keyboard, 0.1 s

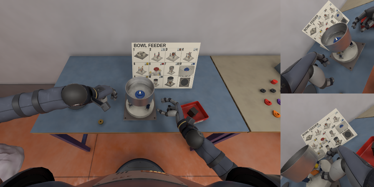R 112 556 312, -83 31 47, 50 1 87, 46, tips 15 17 124, 24 77 126, 6 77 125, -10 40 66, -21 39 59. L -152 512 304, 0 100 0, -45 0 -89, 44, tips 15 -17 124, 24 -76 126, 6 -76 125, -10 -40 66, -22 -39 59. Base. Head 0 55. Camera 679, 0 82 57, 100 0 0

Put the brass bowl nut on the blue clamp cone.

R> x1 L> a12 f17 s6 q1 x1
